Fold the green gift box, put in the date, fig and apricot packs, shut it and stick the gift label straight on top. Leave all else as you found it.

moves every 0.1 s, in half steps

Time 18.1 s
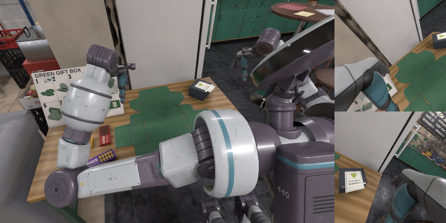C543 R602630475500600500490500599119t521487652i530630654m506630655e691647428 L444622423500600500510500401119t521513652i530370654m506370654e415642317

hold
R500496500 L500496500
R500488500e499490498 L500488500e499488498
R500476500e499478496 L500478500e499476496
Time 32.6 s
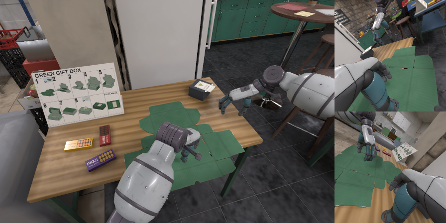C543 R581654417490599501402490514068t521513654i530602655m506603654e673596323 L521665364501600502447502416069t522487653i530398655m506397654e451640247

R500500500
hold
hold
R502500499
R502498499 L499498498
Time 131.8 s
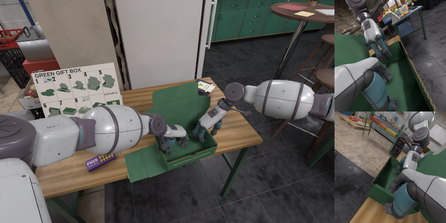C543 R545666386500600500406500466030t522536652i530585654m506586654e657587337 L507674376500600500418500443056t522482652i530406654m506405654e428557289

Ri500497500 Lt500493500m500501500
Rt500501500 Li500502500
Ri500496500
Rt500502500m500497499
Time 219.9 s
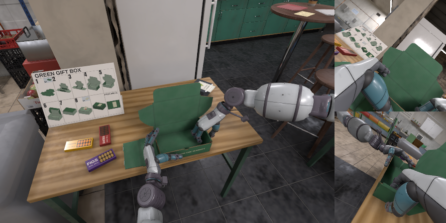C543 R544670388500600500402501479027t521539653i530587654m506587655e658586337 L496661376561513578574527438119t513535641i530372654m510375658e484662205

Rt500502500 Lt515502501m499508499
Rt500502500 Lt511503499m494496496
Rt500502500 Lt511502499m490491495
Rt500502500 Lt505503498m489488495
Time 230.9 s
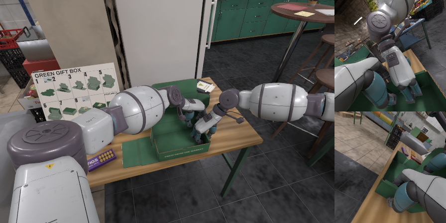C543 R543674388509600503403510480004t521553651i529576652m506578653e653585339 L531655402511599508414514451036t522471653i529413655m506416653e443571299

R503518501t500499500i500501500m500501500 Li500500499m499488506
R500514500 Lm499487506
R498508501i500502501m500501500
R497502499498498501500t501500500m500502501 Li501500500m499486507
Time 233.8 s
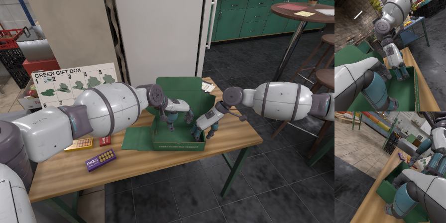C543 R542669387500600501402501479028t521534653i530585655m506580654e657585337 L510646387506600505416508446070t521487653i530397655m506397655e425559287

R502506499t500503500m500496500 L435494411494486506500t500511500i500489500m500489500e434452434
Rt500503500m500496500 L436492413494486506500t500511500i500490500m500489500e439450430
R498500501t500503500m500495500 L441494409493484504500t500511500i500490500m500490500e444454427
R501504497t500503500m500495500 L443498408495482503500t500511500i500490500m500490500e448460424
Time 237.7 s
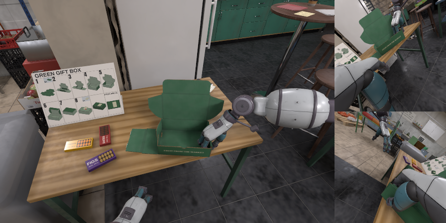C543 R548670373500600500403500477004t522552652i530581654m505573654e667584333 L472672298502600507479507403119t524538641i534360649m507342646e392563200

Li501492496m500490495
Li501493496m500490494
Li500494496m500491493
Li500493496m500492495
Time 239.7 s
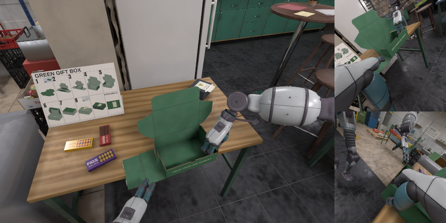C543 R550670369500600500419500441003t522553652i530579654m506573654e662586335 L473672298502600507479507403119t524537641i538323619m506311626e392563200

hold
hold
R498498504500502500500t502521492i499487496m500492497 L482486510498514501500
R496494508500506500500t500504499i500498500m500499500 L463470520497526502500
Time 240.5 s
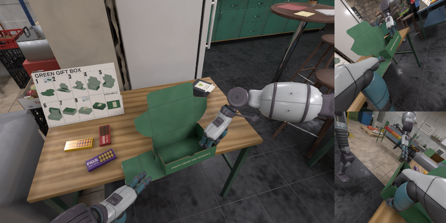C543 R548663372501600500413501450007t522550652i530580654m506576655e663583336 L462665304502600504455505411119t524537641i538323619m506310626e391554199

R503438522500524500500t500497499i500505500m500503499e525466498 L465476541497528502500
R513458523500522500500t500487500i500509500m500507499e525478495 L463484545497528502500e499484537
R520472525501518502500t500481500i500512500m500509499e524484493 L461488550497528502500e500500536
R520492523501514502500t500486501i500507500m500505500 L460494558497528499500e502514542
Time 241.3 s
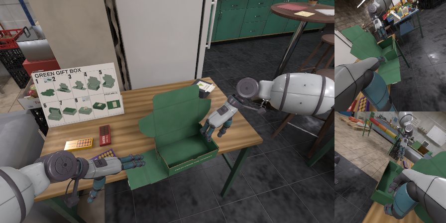C543 R551655379499600501406500467032t522533653i530590655m506581652e668578334 L446660329500600501421501439119t524537641i538323619m506310626e393554221

R504502502i500497500m500502503 L474526580496530505500e521524595
R504486502i500497500m500504504 L486536565494522506500e522520586
R504472502i500497500m500504503 L494538548496516508500e521516570
R503470501i500497500 L498530526497508507500
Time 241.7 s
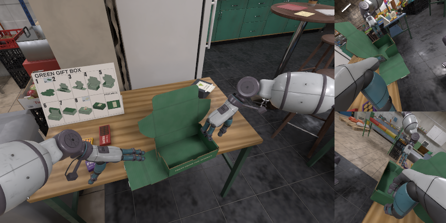C543 R552653379500600500405500467032t522533653i530586655m506584655e669577334 L442667343497600498411496454119t524537641i538323619m506310626e397559239

Rm500499500 L498516508
Ri500498500m500499499 L499504498501500502500
Rm500499499
hold
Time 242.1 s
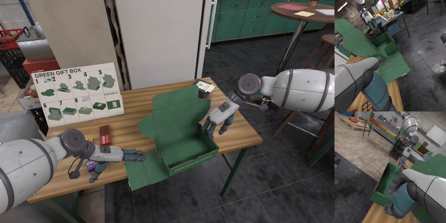C543 R552650379500600501405500467030t522533653i530584655m506583655e670576335 L442669343496600498411495455119t524537641i538323619m506310626e398559241

hold
hold
R500500500 L498500501
hold
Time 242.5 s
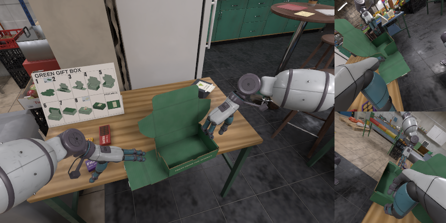C543 R552650379500600500405500467030t522533653i530583655m506583654e669576335 L442669344496600498411495455119t524537641i538323619m506310626e398559241

hold
hold
R475500502498504501500t500496500i500503500m500504500
R446500503498506501500t500493500i500507500m500507500
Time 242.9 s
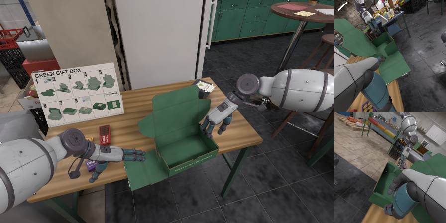C543 R549650379500600500405499469034t522531653i530585655m506586654e669576335 L442669344495600498411495455119t524537641i538323619m506310626e398560241

R418500504499508503500t500490500i500510500m500510500e445506525
R408504504501508502500t500490500i500510500m500509500e437506528
R411514504501508502500i500506500e437512525
R425534503499510503500e442522518
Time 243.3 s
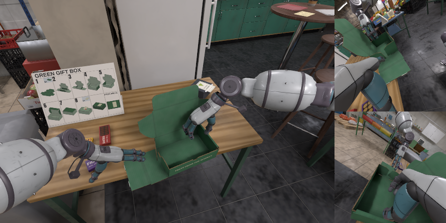C543 R531652380499600499403499474055t521520653i530596655m506596654e656578340 L442669344496600497411495455119t524537641i538323619m506310626e398560241

R448554501499510503500
R468570500501508502500
R485580496503506501500
R492572496503504501500 L504500502
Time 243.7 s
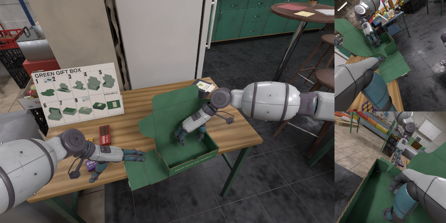C543 R524666380498600499402498480056t521520653i530596655m506596654e648585341 L442669344496600498411495455119t524537641i538323619m506310626e398560241

R499562498e491526494 L521500510499496503500
R501556497e491522494 L541502518499494503500
R502544499e492518496 L559502523498492504500
R503534501 L564496524498492504500
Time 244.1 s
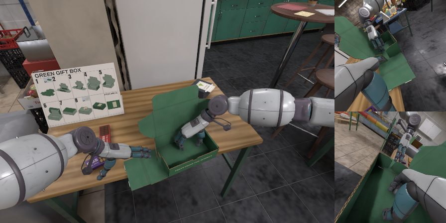C543 R524673380499600500402499480056t523519653i530596655m506596654e646589340 L451669347493600496413492451119t524537641i538323619m506310626e399558246

R503536498498500501500 L568500519496496508500
L564502520496498508500e519478550
Rt499501500 L555502524496500508500
L542502527497500507500
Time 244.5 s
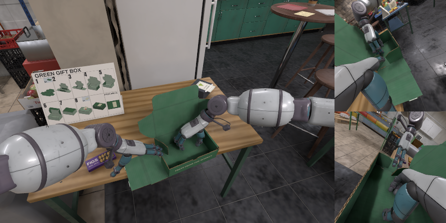C543 R524674380499600500402499481056t522519653i530595654m506596654e645589340 L463669351488599493415486450119t524537641i538323619m506311626e403555256

L532504526498500504500
R506534498t498502501m500501500 L528504527497500502500
L522504529497500502500m499499499
L519504531498500504500
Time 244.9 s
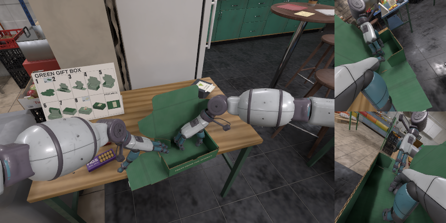C543 R524674380500600500402500481056t522519653i530596654m506596654e645589340 L468670355486599491415483450119t524537641i538323619m506310625e407555264

Rt498502501 L510504522499500503500
Ri500501501 L503502512
Rt498502501 Lm499500500
Lm499501500
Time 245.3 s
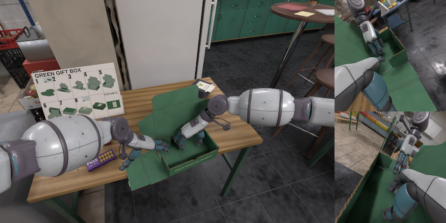C543 R524673380500600500402500481056t522520654i530596655m506597654e645588340 L469670356485598491415482450119t524537641i538323619m506310625e409555266

Rt498502500i500501500
Lm499501500
L498502508
L497502509m500503504e502494506
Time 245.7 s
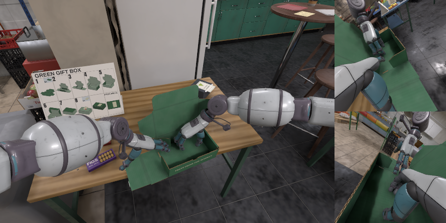C543 R524673380500600500402500481056t522520654i530596655m506597654e645588340 L469670357485598491415483450119t524537641i538323619m506311626e409555266

R504536499
Lm501503504
Lm501502503
Lm500500501
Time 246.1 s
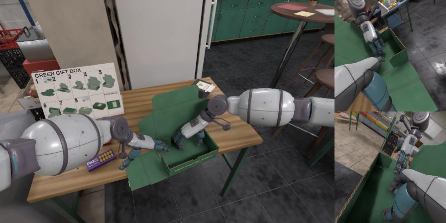C543 R524673380500600500402500481056t522520654i530596655m506597654e645589341 L469670357485598491415483450119t524537641i538323619m507314630e409554267

L499504506m499497497
Ri501501500 Lm498493492
Lm497495494
Lm496497495
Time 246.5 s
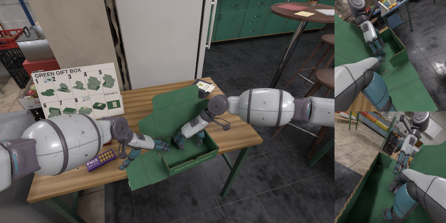C543 R524673380500600500402500481056t522520653i530596654m506597654e645589341 L469670357485598491415483450119t524537641i538323619m506309624e409554267

Lm497497495
Rt497501499 Lm499499497
Lm501501501
Lm503503504
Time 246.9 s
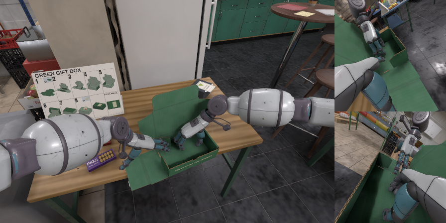C543 R524674380499600500402499481056t522519653i530596654m506596654e645589340 L469670357485598491415483450119t524537641i538323619m505309623e409554267

Rt497502500 Lm504503504
Ri500500501m500500501 Lm504503504
Rt497502501 Lm502503504
Lm499503504
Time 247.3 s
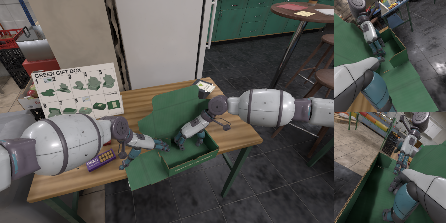C543 R524674380499600500402499481056t522519653i530596655m506596655e645589340 L469670357485598491415483450119t524537641i538323619m510312628e409554267

Lm495503503
Lm492501501
Lm492499498
Ri500501500 Lm494497497
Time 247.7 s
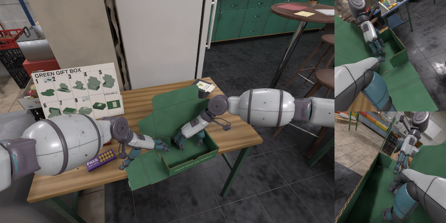C543 R524673380499600500402499481056t522520653i530596655m506596655e645589340 L469670357485598491415483450119t524537641i538323619m502314629e409554267

Lm498496495
Rm500500499 Lm504496496
Lm508495495
Rt496503501i500501500 Lm508497497
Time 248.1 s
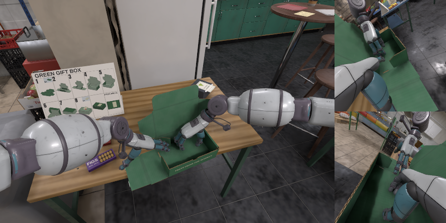C543 R524673380500600500402500481056t522520653i530596655m506596654e645589340 L469670357485598491415483450119t524537641i538323619m508308623e409554267

Lm508500499
Rm500500501 Lm503499498
Rt497502500 Lm498500500
L493504500m492503503
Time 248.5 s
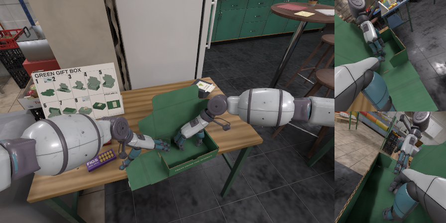C543 R524673380500600500402500481055t521520654i530596655m506596655e645588341 L469670357485598491415483450119t524537641i538323619m511308622e409554267

Rt497502499 L475500481502500496500m492505506
L452498465506500491500m492506507
L430500453507498488500m493505505e456512414
L418502449505496489500m497501501e459510412
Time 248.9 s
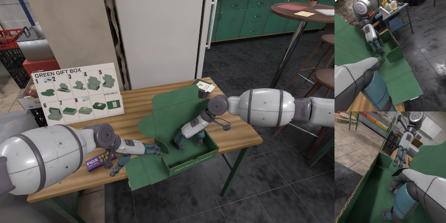C543 R524674380500600500402500481056t521520653i530596655m506596655e645589340 L459669349490599495415489449119t524537641i538323619m501315630e403556255

L420502446503492491500m503497497e463506406
L439502438503486491500m505496496e466502403
L472502427504476492500m504497497e469490405
Rm500501500 L505504422504468495500e474480411
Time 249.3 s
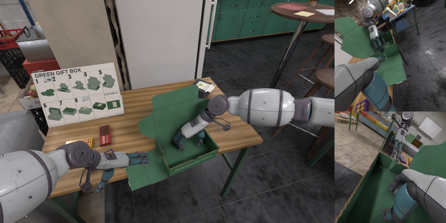C543 R524674380500600500402500481056t521520653i530596655m506596655e645589340 L449669335496600498421496438119t524537641i538323619m505311626e396556235

L528502423504464495500m501499499e480474424
L537506427502466496500
Rt496502500 L541508436502470496500
L540508444502472496500e493514440
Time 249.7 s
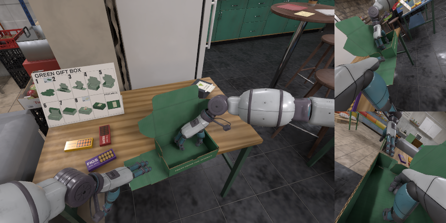C543 R524674380499600500402499481056t521520653i530596655m506596654e645589340 L457669320499600500438500422119t524537641i538323619m506310626e392551221

L539510450502472496500e495532436
L537512451502472496500
Ri501500500 L540512451503472498500
L544514451503470498500
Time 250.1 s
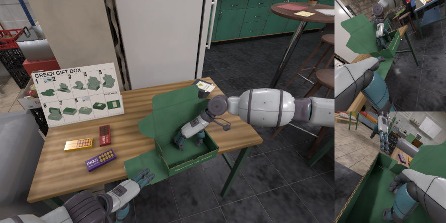C543 R524674380500600500402500481056t521520653i530596654m506596654e645589340 L465671309501600502455502411119t524537641i538323619m506310626e392558209

L553518450504466499500
L557522452504464499500
L560522457504464499500
L561520461504464499500e508546509
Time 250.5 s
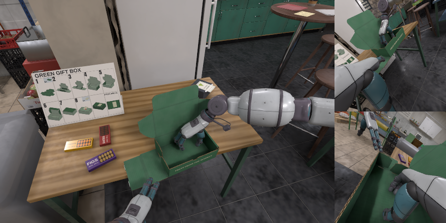C543 R524674380500600500402500481056t521520653i530596654m506596654e645589340 L477674299501600505479505402119t524537641i538323619m506310626e393567203

Ri500500501 L557520464504466499500
Rt496502501 L540514478504478499500
L516508492500490500500
hold
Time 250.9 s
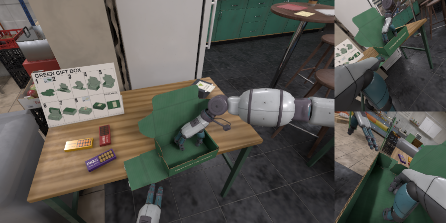C543 R524673380500600500402500481056t521520654i530596655m506597655e645589340 L484676294500600507494507400119t524537641i538323619m506310626e395574205

L499504506
Rt497502500i500500499 L501506504
L507528507503496501500
L514560510507488500500
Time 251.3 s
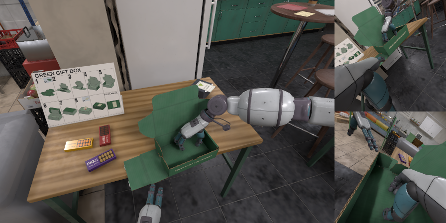C543 R524673379500600500402500481056t521520654i530596654m506597654e645588340 L485679295500600508495508400119t524537641i538323619m506310626e395576206

L516584516509482499500
Rt497502499m500499500 L514588524509480499500e529576539
L503568537506486501500
L489538548504492502500
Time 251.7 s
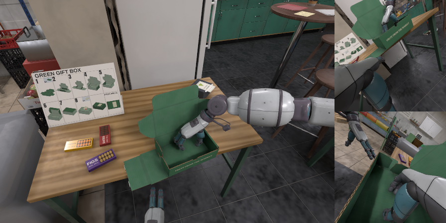C543 R524674379500600500402500481056t521519653i530596654m506596654e645588340 L487694300499599513507514401119t524537641i538323619m506310626e400590213

Ri500500501 L478510553
L476496547500502500500
L480476535500506500500
L480458521500510500500e482458495
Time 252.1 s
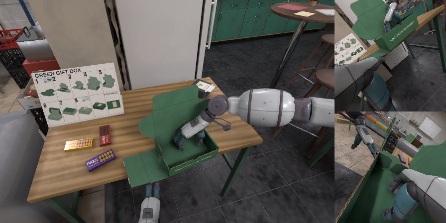C543 R524674380499600500402499481056t521519653i530596655m506596654e645589340 L483691308499599514505514401119t524537641i538323619m506311627e400589216

L471454515497520499500m501499498
L459462518493530500500m500497496
L452468525493536500500i499498498m500497495
Rt497503501 L450470529493538500500i497497497m499497496
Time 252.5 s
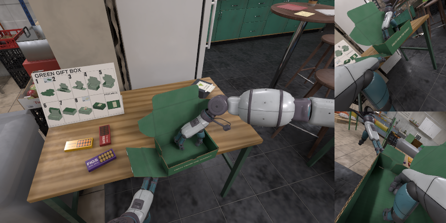C543 R524674380499600500402499481056t521520653i529596655m506596654e645589340 L475683311500599510483510402119t524537641i539324621m507309623e395577213

L449472532494538499500i496496495m499499499
Ri501500500 L451474535494536499500i495495494m499503504
L456476535494534499500i497496494m500502503
Ri502499500 L462478533494532499500i500497496m500501502e495444532
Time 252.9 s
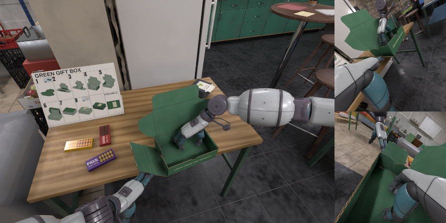C543 R524673380500600500402500481055t521521653i529597655m506596654e645589341 L466678316501600507458507409119t524537641i534321617m506310625e393564215

Rt498502500 L466480532494530499500i505499498e497448536
Rt498501500 L474482532496526501500i507502502e500450543
L478482532496522501500i507504504e503448551
L481482532496522501500i506505505e504452548
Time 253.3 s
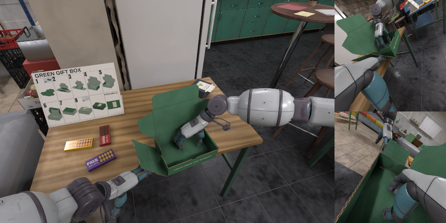C543 R524673380500600500402500481055t521520653i530596655m506596654e645588340 L460674321502600504442504418119t524537641i541324621m506310625e393554223

L481482537495522503500i502503504e506466544
L484484540495524503500i497503503e506488534
Ri500499500 L485482542496526501500i492500501
L488484547496530501500i493496496
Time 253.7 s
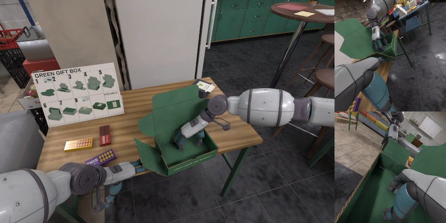C543 R524674380500600500402500481055t521520653i530596655m506596654e645589341 L457670328500600501429501430119t524537641i537327624m506311627e394551230

L492484556497534502500m501498496
Rt498501500 L500488560498536501500i501496496m501497496
L506494559497536499500m501497495
L506500542499524498500i502499499m500495494
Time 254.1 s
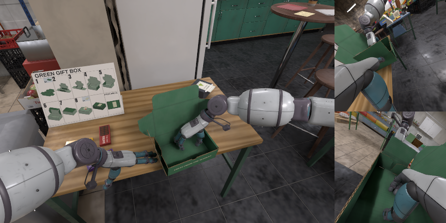C543 R524674380500600500402500481055t521520653i530596654m506596654e645589340 L457667339500600500414500450119t524537641i536322619m507311626e397556238

Ri500499501 L505502521i501500499
Lm498500500
Rm500501500 Li501500500m498503504
Lm497503504
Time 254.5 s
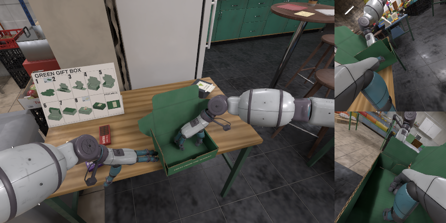C543 R524673380499600500402499481055t521520653i530596655m506596654e645589340 L457667340500600500413500451119t524537641i538322619m506312627e397557241

Rt499501500 Lm498503504
L501506504
L501508504m502499500
Ri500500499 Lm504496496
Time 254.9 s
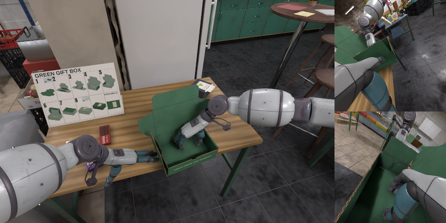C543 R524673380499600500402499481056t521520653i530595655m506597654e645589340 L457667340500600500413500451119t524537641i538323619m505313630e397557241

Lm506494493
Rt499501501 Lm506497496
Lm504497496
Lm501497496
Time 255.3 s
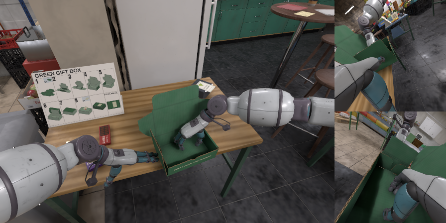C543 R524674380500600500402500481056t521520653i530596654m506596654e645589341 L457667340500600500413500451119t524537641i538323619m510313629e397557241

L491508501501502497500t497474511i495530525m497532521
L469518497504506492500t497471512i492561535m496563525e495520479
Ri500500501 L454522493509508484500t498472510i493557528m497560519e493536461
Rt500500501m500499501 L461510495512508475500t500483503i497537510m499535503e494544456
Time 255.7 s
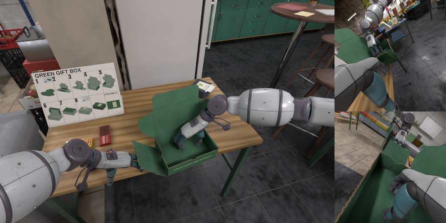C543 R524673380500600500402500481056t521520653i530596655m506597654e645588341 L452670339508600505411509454109t521508653i530382654m506375654e397561237

Ri500499501 L480494499515506468500t500488501i499518502e495544457
L502480506516502467500i500512500m500508500e499542462
L515474512516500467500t500494499i500511500m500508500e501546466
Rm500500499 L522470514515500468500t500493499i500510500m500510500e505550468
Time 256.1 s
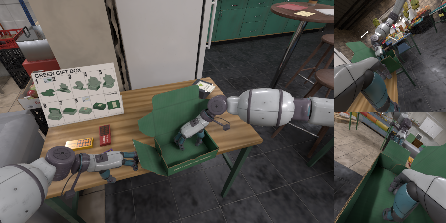C543 R524673380500600500402500480055t521520654i530596655m506596655e645589340 L453664340530594516415534459082t521496653i530399655m506388654e396569229

L518478509513500472500t500491500i500505500m500510500e505546475
Rt500500499i501500500 Lt500490500i500503500m500510500e503526483
Lt500489500m500510500
Ri501501499 L501502504499500498500t500499500i500503500m499500500
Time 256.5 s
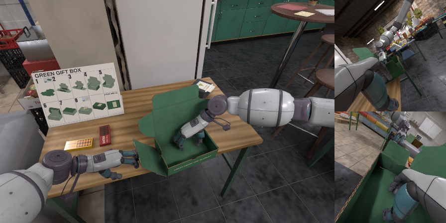C543 R524674380499600500402499481056t521519653i530596655m506596654e645589340 L455662341539590520419543460062t521484653i530403655m506400654e397575225

Lt500495500i500506500m500501500
Rt500500501 Lt501488499i500509499m500504500
Lt501482498i500511498m500507499
Ri500499500 Lt500501500i500495500m500503500
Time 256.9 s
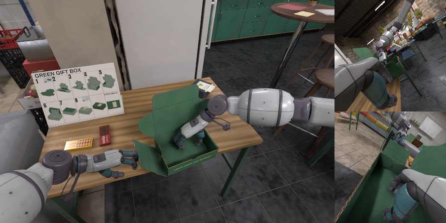C543 R524674380500600500402500481056t522520653i530597654m506596654e645589340 L455661341539590520419544460042t522471652i530414653m506404654e397575225

Ri499499501m500501501 Lt499507501
hold
Rt500500501 L507498510501500497500
L521484520503504493500e506522506
